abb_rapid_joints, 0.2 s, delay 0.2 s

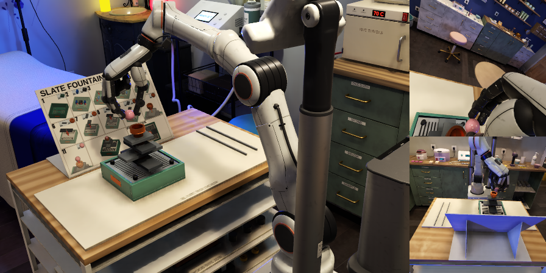R joints 6 19 63 4 103 -98, 645 81 236, -5 4 -100, 47 88 1, 22, tips 21 41 176, 34 85 178, 9 85 177, -14 61 79, -31 60 72. Torso joints 350. Base. Camera -448 727 740, 68 -59 -43, -67 -74 -5
MoveAbsJ [5.9,19.4,62.9,3.6,103.3,-98.1], vmax, fine, tool0;
g_MoveTo 22.4;
Set_thumb [21.2,41.2,176.4];
Set_index [33.8,85.4,178.3];
Set_middle [8.8,84.5,177.3];
Set_ring [-14.2,60.6,79.4];
Set_little [-31.2,59.6,72.0];
Set_torso [350.0];
Set_base [0.0,0.0,0.0];

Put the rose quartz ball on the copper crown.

MoveAbsJ [7.0,14.1,71.8,5.0,98.9,-96.6], vmax, fine, tool0;
g_MoveTo 7.9;
Set_thumb [22.3,51.3,174.2];
Set_index [32.7,79.9,176.7];
Set_middle [8.7,80.8,175.7];
Set_ring [-14.9,60.2,79.7];
Set_little [-30.4,59.3,72.4];
Set_base [0.0,0.1,0.0];
